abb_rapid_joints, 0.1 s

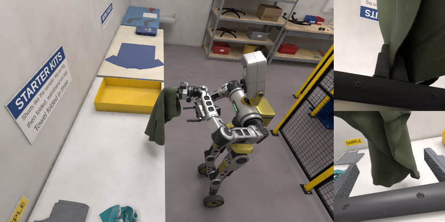R joints 44 14 -73 133 -33 -97 60, 425 -2 1151, 99 11 -8, 11 -99 0, 110. L joints 108 23 -84 102 30 -72 -102, 582 8 1354, 98 -18 -12, 18 98 0, 4. Torso joints 486. Base. Camera 687 883 2010, -10 -72 -68, -99 4 11
T_ROB_R: MoveAbsJ [43.7,14.2,-72.6,133.2,-33.5,-97.2,59.6], vmax, fine, tool0;
T_ROB_R: g_MoveTo 110.0;
T_ROB_L: MoveAbsJ [107.8,23.5,-83.7,102.3,29.6,-72.3,-102.3], vmax, fine, tool0;
T_ROB_L: g_MoveTo 3.7;
Set_torso [485.6];
Set_base [0.0,0.0,0.0];

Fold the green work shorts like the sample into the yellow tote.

T_ROB_R: MoveAbsJ [44.6,13.6,-71.0,133.1,-32.0,-97.3,58.5], vmax, fine, tool0;
T_ROB_L: MoveAbsJ [108.3,22.9,-83.4,99.9,30.3,-70.9,-103.6], vmax, fine, tool0;
T_ROB_L: g_MoveTo 4.8;
Set_base [0.1,0.0,0.0];
